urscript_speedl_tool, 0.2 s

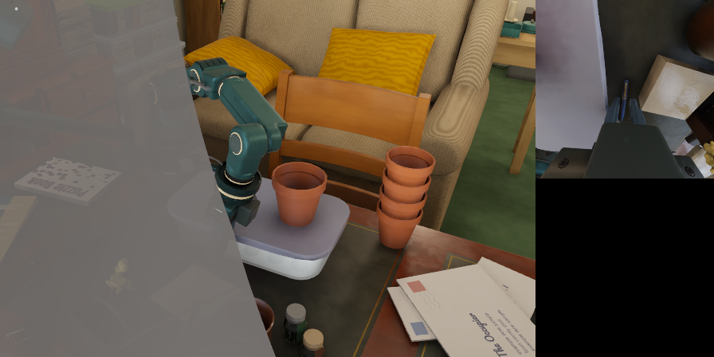R -73 537 620, -23 97 12, -46 0 -89, 17. Camera 1362, 1 53 85, 100 -2 0

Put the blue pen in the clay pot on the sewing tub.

speedl(in_tool([0.007, 0.003, 0.092, 0.00, 0.00, 0.00]), a=5)
rq_move(200)
